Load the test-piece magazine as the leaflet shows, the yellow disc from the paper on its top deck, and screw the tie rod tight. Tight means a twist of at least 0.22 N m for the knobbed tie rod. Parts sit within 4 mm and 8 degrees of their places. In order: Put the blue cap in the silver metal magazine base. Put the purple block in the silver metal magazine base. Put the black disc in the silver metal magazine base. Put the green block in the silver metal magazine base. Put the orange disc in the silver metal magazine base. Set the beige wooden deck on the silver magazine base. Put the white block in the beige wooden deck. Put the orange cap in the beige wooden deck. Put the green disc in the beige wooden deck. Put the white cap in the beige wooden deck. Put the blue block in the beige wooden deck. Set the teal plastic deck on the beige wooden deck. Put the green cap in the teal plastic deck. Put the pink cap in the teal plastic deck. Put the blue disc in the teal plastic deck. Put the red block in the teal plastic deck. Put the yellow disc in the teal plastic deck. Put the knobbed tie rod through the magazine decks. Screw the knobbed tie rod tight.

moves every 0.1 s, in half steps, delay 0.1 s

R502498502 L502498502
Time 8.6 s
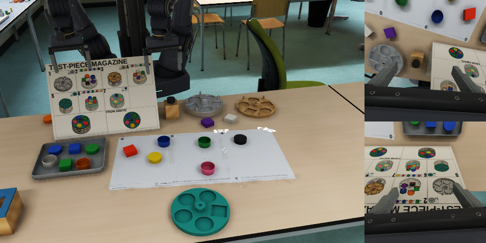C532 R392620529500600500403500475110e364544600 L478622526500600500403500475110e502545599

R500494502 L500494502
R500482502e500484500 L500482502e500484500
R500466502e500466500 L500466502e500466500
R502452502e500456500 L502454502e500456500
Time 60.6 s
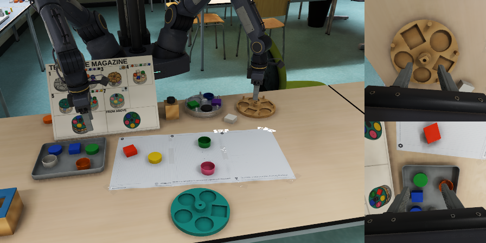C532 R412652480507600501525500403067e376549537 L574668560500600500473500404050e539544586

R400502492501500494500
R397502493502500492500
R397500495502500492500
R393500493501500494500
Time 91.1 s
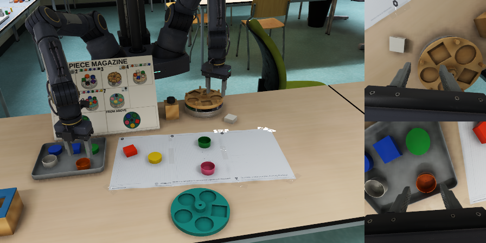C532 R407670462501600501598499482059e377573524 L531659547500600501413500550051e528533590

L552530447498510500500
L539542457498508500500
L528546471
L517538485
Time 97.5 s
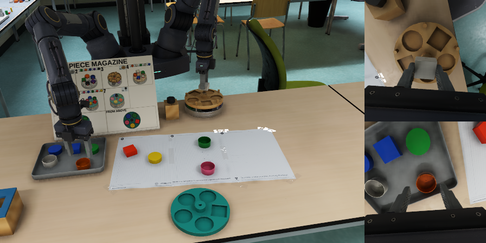C532 R407670462501600501598499482059e377573524 L517656562500600500531500595040e533531600

L472500529500538500500
L470500529500536500500
L472500529500536500500
L476506528500534500500
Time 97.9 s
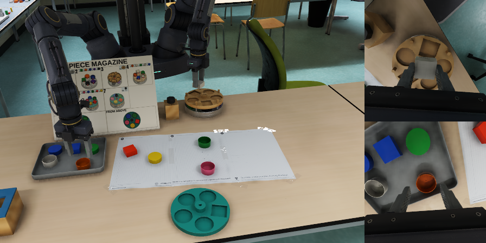C532 R407670462501600501598499482059e377573524 L511656567500600500555500583040e532530601

L478516526500530500500
L486530518500518500500
L494540509
L497536504500502500500
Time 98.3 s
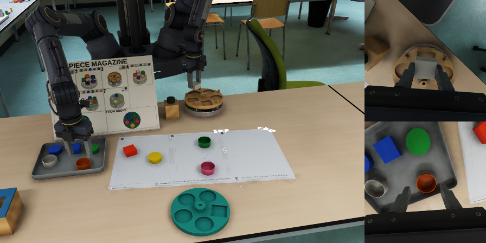C532 R407670462501600501598499482059e377573524 L507661572501600500570500572040e531531597

L500522502
L500510502
L500502502
hold
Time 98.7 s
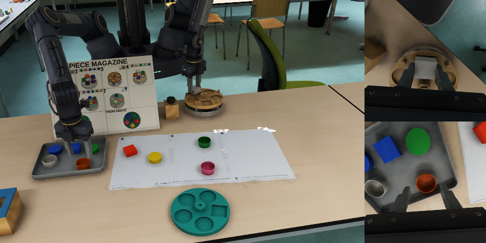C532 R407670462501600501598499482059e377573524 L507665572501600500570500571040e530534590

hold
L502502502
hold
L502504500
L502504500500498500500
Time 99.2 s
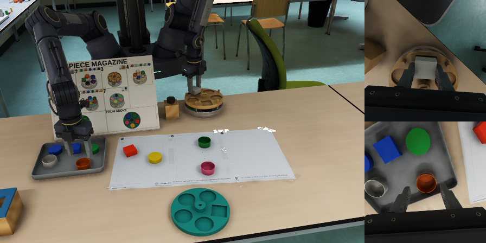C532 R407670462501600501598499482059e377573524 L507665572501600500570500571040e530534590

hold
hold
hold
L499502504
L499504504
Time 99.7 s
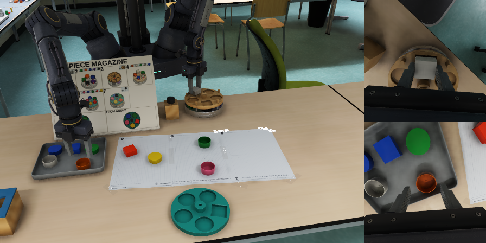C532 R407670462501600501598499482059e377573524 L507666572501600500569500572040e530535589

hold
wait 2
L502502502500502500500
L502506500
L500510500
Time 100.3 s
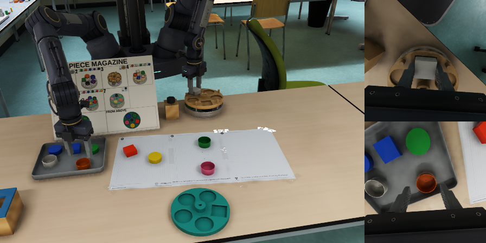C532 R407670462501600501598499482059e377573524 L507667572501600500570499572040e530535588

L498508500
L500504502
hold
hold
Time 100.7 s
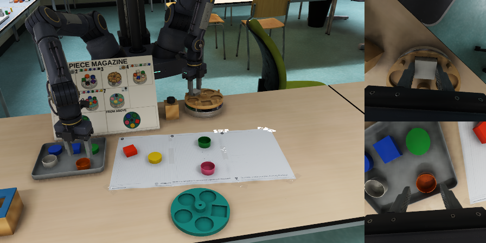C532 R407670462501600501598499482059e377573524 L507668571501600500570499571040e530536586

hold
L500500502500500500507
hold
hold
hold
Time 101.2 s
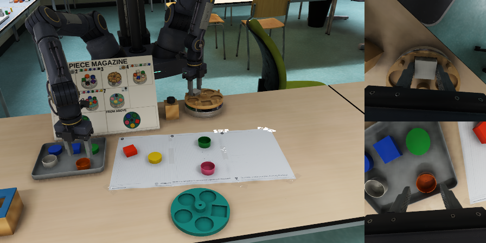C532 R407670462501600501598499482059e377573524 L507668572501600500570499571047e530536586

hold
hold
L500492502
L499480504
L501462504
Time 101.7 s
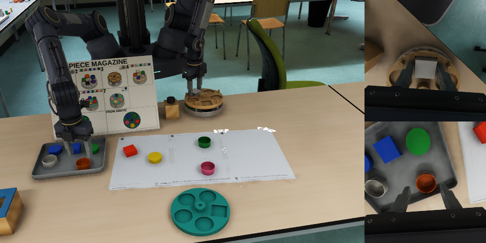C532 R407670462501600501598499482059e377573524 L507667572501600500570499571047e530536587

L504446503498498500500
L515438499498490500500
L525442497500478500500
L534460493502470502500
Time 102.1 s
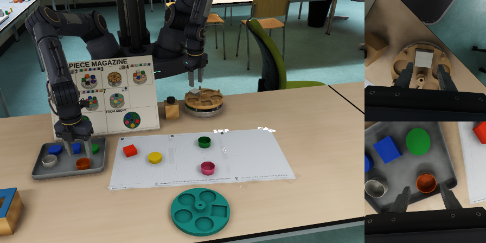C532 R407670462501600501598499482059e377573524 L510656572501600499566500575047e531530600

L541480490500466502500
L545492489500464500500
L545494491500464500504
L546494493500462500500
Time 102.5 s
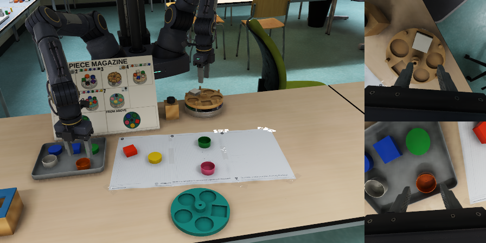C532 R407670462501600501598499482059e377574524 L518652569500600500545500589047e532527609

L546494493500464498500
L545494491500464498500
L541494488500464500504
L541494490500464500497
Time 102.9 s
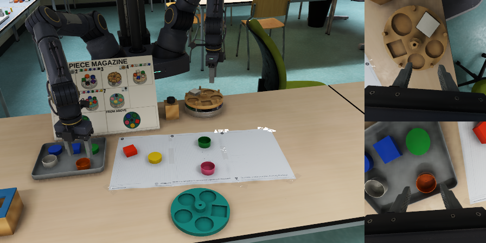C532 R407670462501600501598499482059e377573524 L528651567500600500519500598051e533527611

L543492490500464500500
L541492490500464500500
L543494488500464500500
L543496488500464498500
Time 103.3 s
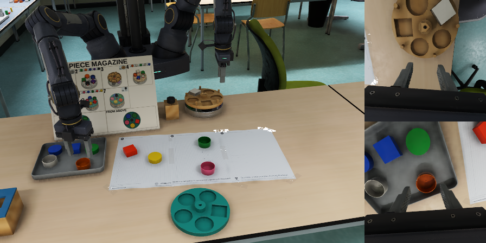C532 R407670462501600501598499482059e377573524 L537649565500600500492500600048e534528612

L543496488500464498500
L541494490498464500500
L543492490498462500500
L542492492500464500500
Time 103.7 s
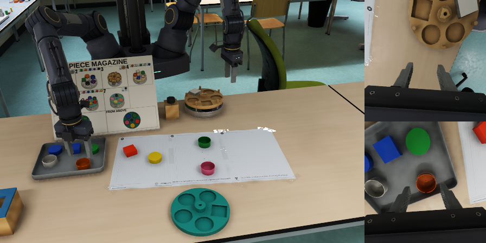C532 R407670462501600501598499482059e377573524 L547648562500600500465500594048e536529611

L542492492500464500500
L542492492500464500500
L543492490500464500500
L545492491500464500500
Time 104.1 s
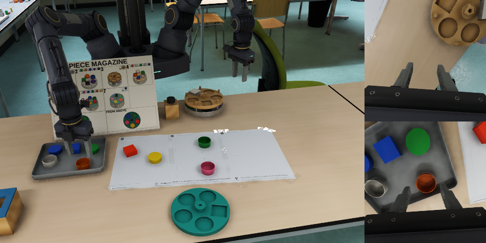C532 R407670462501600501598499482059e377573524 L556647560500600500441499581048e537530610

L545492491500464498500
L543494490500464498500
L545496491500462500504
L545494491500464500500
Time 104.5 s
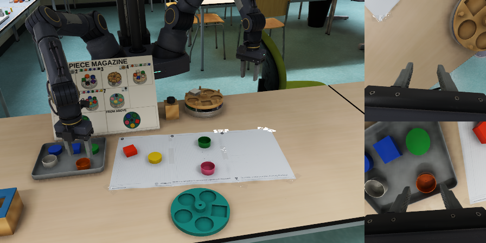C532 R407670462501600501598499482059e377573524 L566646558500600501421500562048e539532607

L545494491498464500500
L543494490498464500497
L543496490500464500500
L539496490500466500500
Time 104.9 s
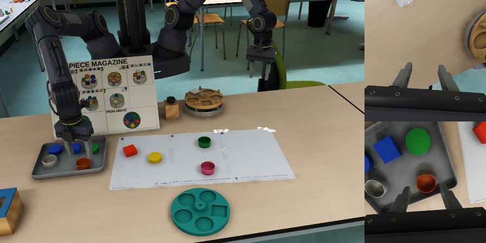C532 R407670462501600501598499482059e377573524 L576645555500600500408500538052e541535605

L536494491500468498500
L528494493500474498500
L522494494500480500500
L517496495500484500500
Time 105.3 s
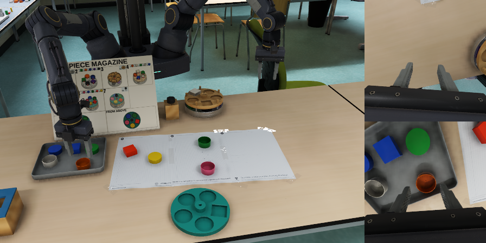C532 R407670462501600501598499482059e377573524 L582644554500600501402500519049e543537602

L515496497500488500500
L508498500500494500500
L502498502
hold
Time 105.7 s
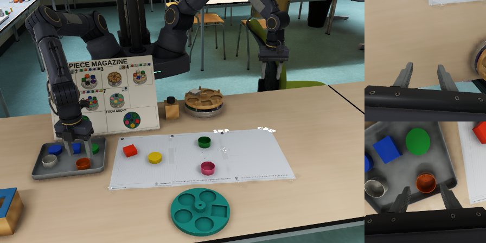C532 R407670462501600501598499482059e377573524 L586644553499600501400499510049e544539600

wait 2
R500508502
R502518502500500500503
R500532502
R500540502
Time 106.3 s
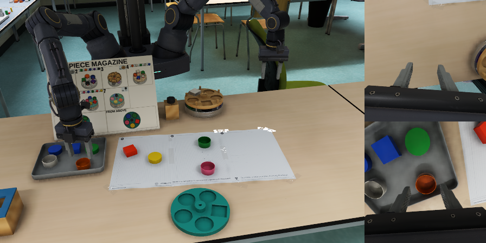C532 R408672462501600501598500482059e377575523 L586644553500600501400500510049e544539600

R500534502
R500522500500500500497
R498510500
R498504502500500500497
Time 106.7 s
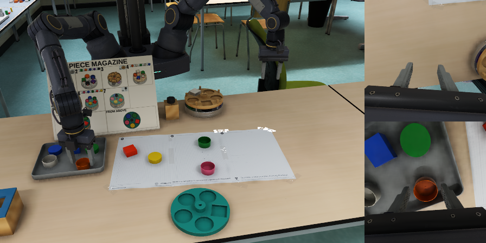C532 R408679462501600501598500482062e378579522 L586644553500600501401500510049e544539600

R500498502498500500497
R500498502498500500497
R500498502500500500497
R500498502500500500497
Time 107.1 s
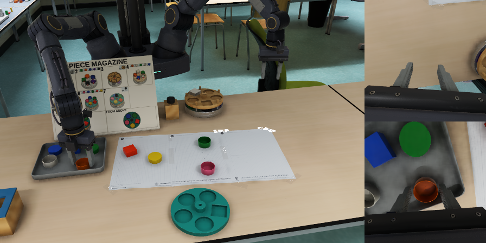C532 R408680462501600500598499482056e378579522 L586644553500600501401500510049e544539600

R500498500500500500497
R500498500500500500497
R500500502500500500497
R500498502500500500497
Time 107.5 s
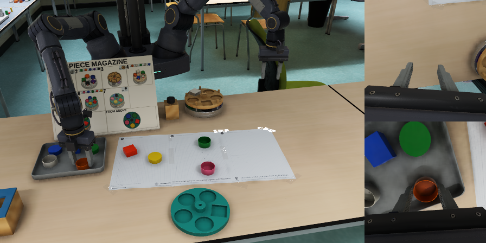C532 R408680462501600501598500482050e378580522 L586644553500600501401500510049e544539600

R498498502500500500497
R498498502500500500497
hold
R500498502500500500497
R500498502500500500497
R500498502498500500497
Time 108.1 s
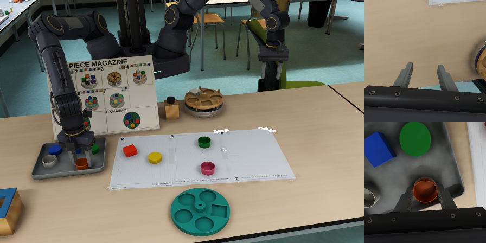C532 R408680462500600501598500482048e378580522 L586644553500600501401500510049e544539600

hold
R498500502500500500500
hold
hold
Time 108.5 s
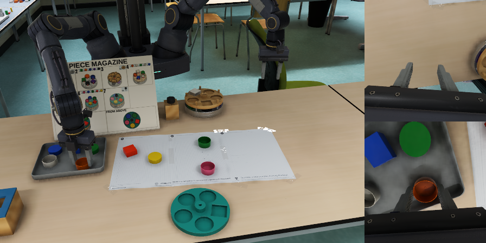C532 R408680462500600500598500482048e378579522 L586644553500600501401500510049e544539600

R500490502
R500480502
R500462500
R500444500
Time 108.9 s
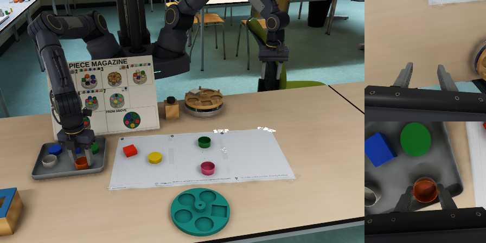C532 R408678462500600501598500482048e378578522 L586644553500600501401500510049e544539600

R510426502500502500500
R523420507500506500500
R550434514500516500500
R575452523500524500500
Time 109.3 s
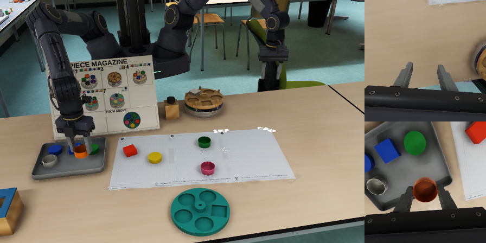C532 R410664462500600500598500480048e378570525 L586644553500600501401500510049e544539600

R594468529500528498500
R598474530500528500500
R595484536502526500500
R590490541500524500500
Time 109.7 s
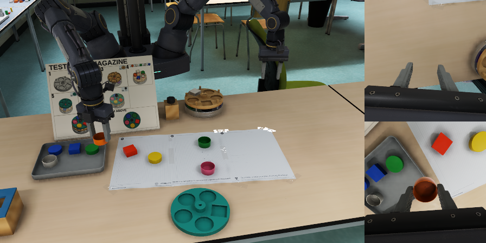C532 R429656468501600500592499461048e388563526 L586644553500600501400500510049e544539600

R586492548500524500500
R583494552500522500500
R581494551500518498500
R585490554500516498500
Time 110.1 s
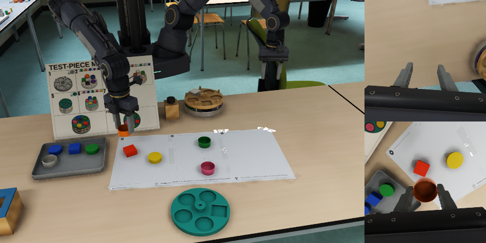C532 R447655477500600500584500446048e399560528 L586644553500600501401500510049e544539600

R580490559500516500500
R575492562500516500500
R577494565500514500500
R577496565500512500500
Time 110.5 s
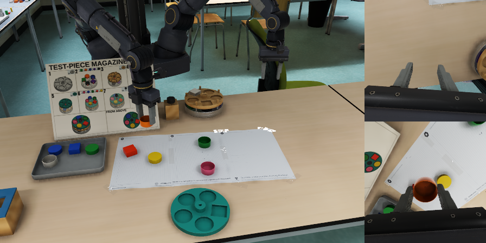C532 R465653490501600500577500436048e410557531 L586644553500600501401499510049e544539600

R575496564500512498500
R573496564500512498500
R574496566500512500500
R574496566500512500500
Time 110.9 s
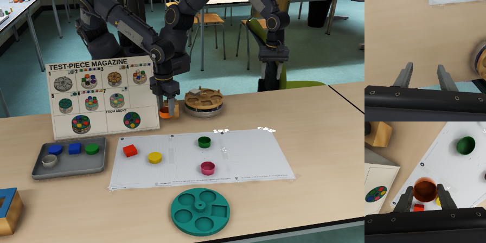C532 R482652503501600500570499429048e421555536 L586644553500600501401499510049e544539600

R572498568500512498500
R567500573500514498500
R561500580500514500500
R555498583500514500500
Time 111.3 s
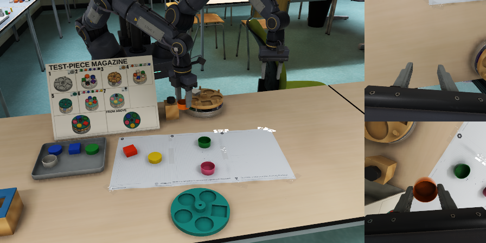C532 R498652518501600500563500422048e433555542 L586644553500600501401499510049e544539600

R539500591500514500500e534492533
R525502599500514498500
R506506599500514498500
R493510596500512500500
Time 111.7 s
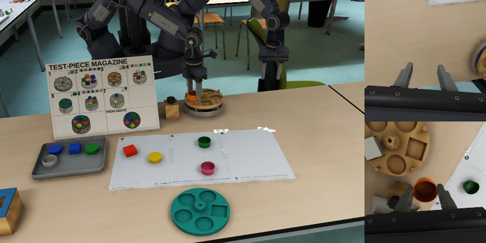C532 R507653537501600500555499416048e441552550 L586644553499600501401499510049e544539600

R489522585500510500500
R493532564500508500500
R496540538
R499542514500502500500
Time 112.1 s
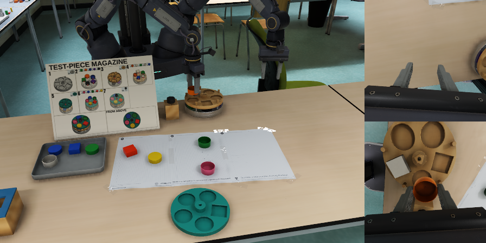C532 R506658555501600500548499412048e445549558 L586644553500600501401499510049e544539600

R499534504
R500522502
R500510502
hold
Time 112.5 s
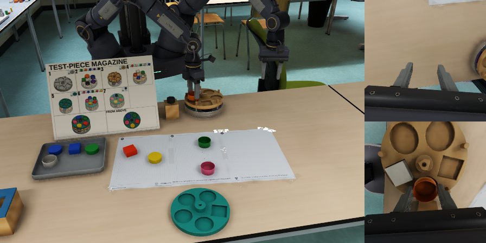C532 R506665557501600500547499412048e448553558 L586644553500600501401499510049e544539600

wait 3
R496498501
hold
R496498499
hold
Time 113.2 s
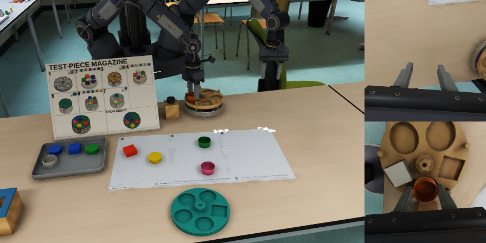C532 R506666557501600500547499412048e448553558 L586644553500600501401499510049e544539600

hold
hold
R498500500
R496502497
R496504497
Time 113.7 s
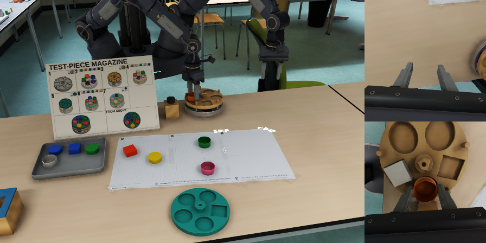C532 R506666557501600500547499412048e448553558 L586644553500600501401499510049e544539600

R496502497
hold
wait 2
R500500502
R502502502
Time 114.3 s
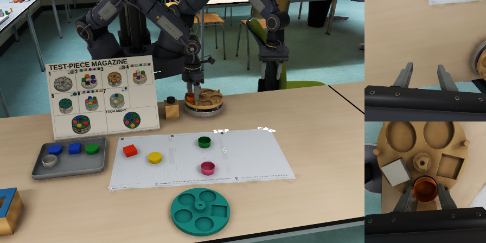C532 R505666556501600500547499412048e448553557 L586644553500600501401499510049e544539600

hold
hold
hold
R498502502
R496506501
